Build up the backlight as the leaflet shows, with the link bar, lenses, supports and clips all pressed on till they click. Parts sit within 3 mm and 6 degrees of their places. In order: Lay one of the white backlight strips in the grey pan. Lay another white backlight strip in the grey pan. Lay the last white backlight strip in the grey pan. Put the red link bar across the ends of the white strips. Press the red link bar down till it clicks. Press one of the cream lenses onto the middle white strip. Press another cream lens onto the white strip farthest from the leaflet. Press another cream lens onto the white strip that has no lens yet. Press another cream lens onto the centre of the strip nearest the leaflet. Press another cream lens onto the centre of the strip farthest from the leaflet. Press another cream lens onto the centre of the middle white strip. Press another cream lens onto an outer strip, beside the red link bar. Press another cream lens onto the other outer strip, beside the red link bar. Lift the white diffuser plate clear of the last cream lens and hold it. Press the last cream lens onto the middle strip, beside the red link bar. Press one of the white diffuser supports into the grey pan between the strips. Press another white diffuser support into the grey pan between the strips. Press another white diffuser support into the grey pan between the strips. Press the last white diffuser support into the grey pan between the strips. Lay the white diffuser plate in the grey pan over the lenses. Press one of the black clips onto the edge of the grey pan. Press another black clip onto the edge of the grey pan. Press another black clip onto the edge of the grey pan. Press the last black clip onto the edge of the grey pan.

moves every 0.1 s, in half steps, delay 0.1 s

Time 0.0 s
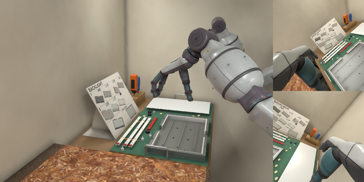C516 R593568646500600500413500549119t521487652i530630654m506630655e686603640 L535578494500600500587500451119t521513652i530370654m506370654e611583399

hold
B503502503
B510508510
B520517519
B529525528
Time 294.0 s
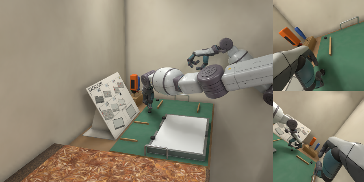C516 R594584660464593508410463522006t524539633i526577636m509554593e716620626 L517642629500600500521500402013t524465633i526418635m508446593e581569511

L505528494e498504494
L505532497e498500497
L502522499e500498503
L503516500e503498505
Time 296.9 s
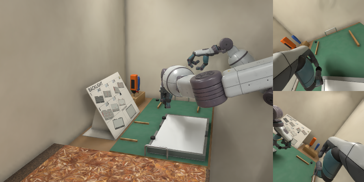C516 R594584660463593508410462521006t524539633i526577636m509554593e716620625 L545632607499600501517501401006t525462633i527425636m509445579e564565468

L589500428499506498500e499510422
L587498429e501510426
L587502426498506497500e504510429
L589502428498506497500e506510432
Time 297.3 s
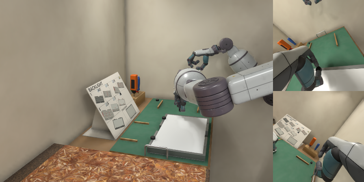C516 R594584660463593508410462521006t524539633i526577636m509554593e716620625 L564632591499600501513501401006t525462633i527425636m509445579e563567451

L587500429498506497500e508510435
L587504429e511512439
L583506434499504498500e513514442
L568508444
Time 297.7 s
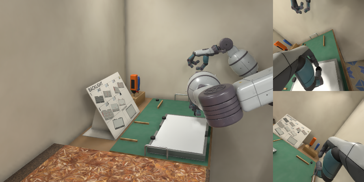C516 R594584660463593508410463521006t524539633i526577636m509554593e716620625 L582633575500600500510500400006t525462633i527425636m509445579e565570437

L552512459499504498500
L528510478
hold
hold
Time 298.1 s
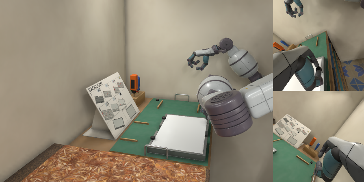C516 R594584660463593508410462521006t524539633i526577636m509554593e716620625 L594634566500600501508501400006t525462633i527425636m509445579e568573429

hold
L500514497
L501526494
L500526497
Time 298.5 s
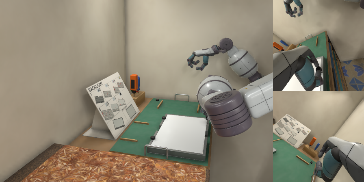C516 R594584660464593508410463522006t524539633i526577636m509554593e716620626 L594635566500600500507500400006t525462633i527425636m509445579e568573429

L498518501
L498514501
L500514500
L500514500
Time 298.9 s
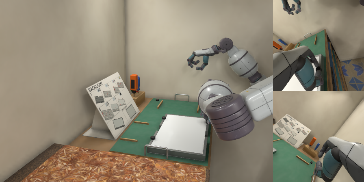C516 R594584660464593509410463522006t524539633i526577636m509554593e716620626 L594640566500600500507500400006t525462633i527425636m509445579e569576428

L502516499
L502516499
hold
L500508500
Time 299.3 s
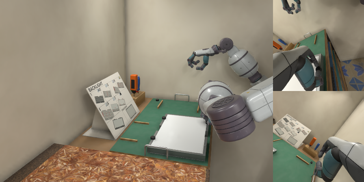C516 R594584660464593509410463521006t524539633i526577636m509554593e716620625 L594641566500600500507500400007t525462632i527425635m509445579e569577428

L500502500
hold
hold
hold
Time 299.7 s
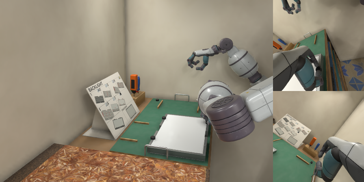C516 R594584660464593508410463522006t524539633i526577636m509554593e716620625 L594641566500600500507500400007t525462633i527425635m509445579e569577428

hold
Lt500495499i501505499
Lt500498500i500502500
Lt500501500i500499500
hold
Lt500502500i500498500
hold
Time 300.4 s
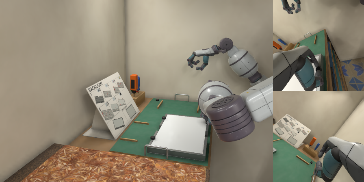C516 R594584660464593509410463522006t524539633i526577636m509554593e716620626 L594641566500600500507500400008t525463633i527424635m509445579e569577428

Lt500504500i499496500
Lt500504500i499496500
Lt500502500m500500501
Lt500499500i500498500m500501506
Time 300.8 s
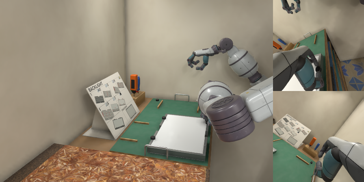C516 R594584660464593509410463522006t524539633i526577636m509554593e716620626 L594641566500600500507500400014t525467633i526420635m509445579e569577428

L500496500m500502509
L502476499m500501509e491482501
L498452497500498500500m500500507
L488428486500496500500
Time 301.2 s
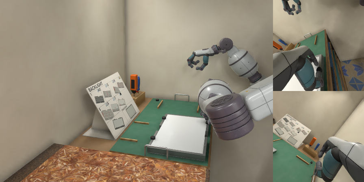C516 R594584660464593509410463522006t524539633i526577636m509554593e716620626 L594638566500600500508500400012t525465633i526419635m509447589e569575428

L478416472500494500500m500499503
L460430447500488500500
L445454429499484498500e506456422
L436472416499480498500e515462411
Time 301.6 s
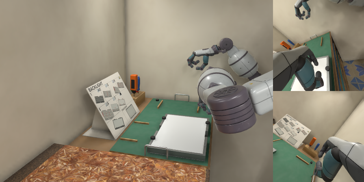C516 R594584660463593508410462521006t524539633i526577636m509554593e716620625 L588623558500600500514500401013t525465633i526419635m509446593e567567421

L432476414500480500500e521466409
L436482413499480498500e527470410
L436480416499480498500e531468415
L433478415498480501500e534466420
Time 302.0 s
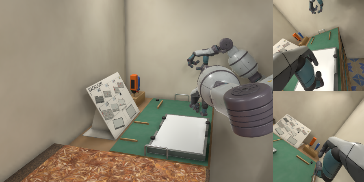C516 R594584660463593508410462521006t524539633i526577636m509554593e716620625 L574617539500600500529500404013t525465633i526419635m509445593e571560402

L433480415498480501500e536466423
L432478414500480500500e537466427
L432476414500480500500
L433480415499480498500
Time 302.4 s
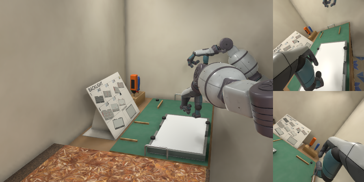C516 R594584660463593508410462521006t524539633i526577636m509554593e716620625 L559613521500600501543501410013t525465633i526419635m509445593e579552384

L431478416497480500500
L431480416498480501500
L434480414500480500500e540470450
L436480413500478500500e540470452
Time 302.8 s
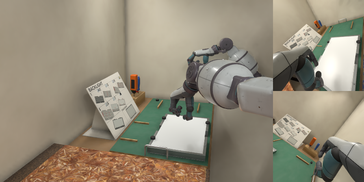C516 R594584660463593508410462521006t524539633i526577636m509554593e716620626 L545608503500600500556500417013t525465633i526419635m509445593e588546372

L433480412498478501500e537474459
L434482414498480501500e533478467
L435480418500482500500e531480468
L447482432500484500500e526482474
